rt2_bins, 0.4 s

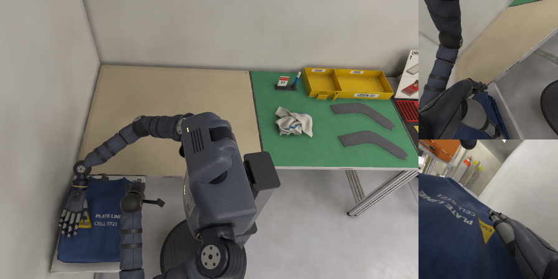R 556 -120 46, 10 38 -92, 25 89 39, 26, tips 55 104 74, 27 141 100, 5 149 106, -18 146 95, -39 123 85. L 297 -134 140, 6 -1 -100, 18 98 0, 96, tips 15 12 123, 21 -106 124, 4 -106 126, -13 -107 122, -28 -105 102. Base. Camera 215 396 1338, -18 -54 -82, -98 20 9

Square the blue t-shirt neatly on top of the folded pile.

0 125 101 155 126 130 130 177 128 128 128 128 128 127 128 130 126 128 127 129 128 128 128 128 128 128 128 128 128 0 128 128 128 128 128 128 128 128 128 128 128 128 128 128 128 128 128 128
